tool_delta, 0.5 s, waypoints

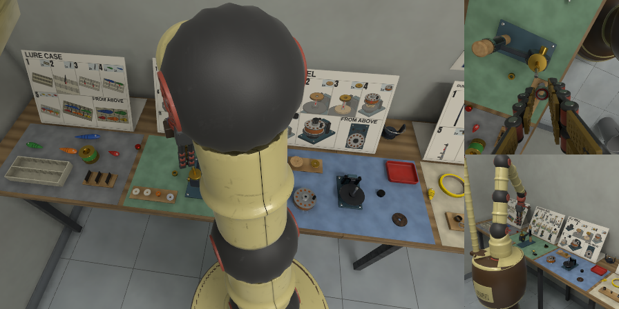R -156 701 446, -11 99 -4, 31 0 -95, 20. Base. Camera 932, -2 84 55, 100 2 0

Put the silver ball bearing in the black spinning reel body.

R519492520499499500491
